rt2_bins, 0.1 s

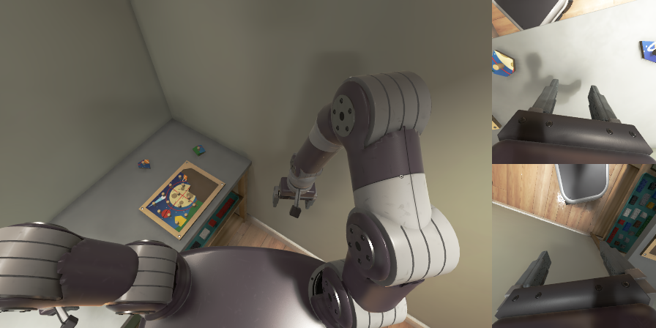R 326 -123 923, 0 0 -100, 0 100 0, 94. L 32 478 827, 0 0 -100, -60 80 0, 58. Base. Camera 10 6 1602, 56 3 -83, 6 -100 0

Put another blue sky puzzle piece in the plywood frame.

0 128 128 128 128 128 128 0 121 131 127 128 128 128 98 128 128 128
